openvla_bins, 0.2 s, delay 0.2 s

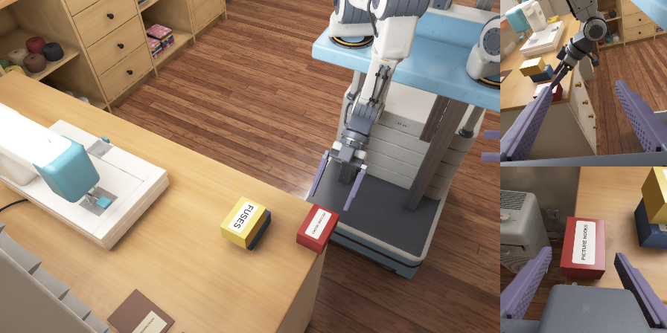R 197 80 942, -37 93 6, -85 -37 37, 80. L 507 -45 807, -85 -7 52, 46 -57 68, 80. Camera 1651, -5 -64 -76

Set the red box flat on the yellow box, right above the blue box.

120 149 132 128 128 128 255 128 128 128 128 128 128 255
